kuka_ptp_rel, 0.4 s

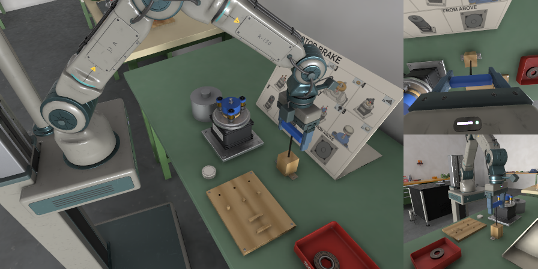R joints 16 41 -2 86 2 53 -28, 610 -177 150, -1 0 -100, 16 -99 -1, 84. Torso joints 545. Base. Camera 247 -672 737, 15 70 -70, 95 -29 -8

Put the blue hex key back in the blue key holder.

PTP_REL {A1 0.06, A2 2.94, A3 0.15, A4 1.15, A5 0.10, A6 -4.08, A7 -0.06}
GRIP(74.1)
